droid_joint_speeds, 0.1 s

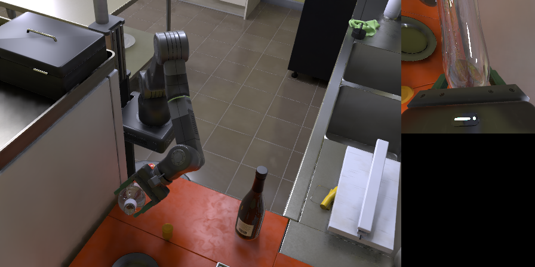R joints 49 46 74 -54 70 -115, 292 -587 131, -56 -52 -65, -81 16 57, 79. Torso joints 455. Camera 733 -1199 1106, -26 69 -68, 91 40 7

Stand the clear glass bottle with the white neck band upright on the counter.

[0.06, -0.13, 0.38, -0.51, -0.56, 0.81, 0.37, 0.000]
